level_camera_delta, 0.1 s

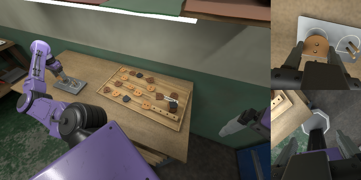R 254 270 51, 0 100 0, 64 0 -77, 94. L -516 529 548, -1 100 0, 93 1 -36, 59. Base. Head 50 51. Camera 597, 0 78 63, 100 0 0

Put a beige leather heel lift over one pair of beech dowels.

R500500500 L500511500500500500490 B500500500
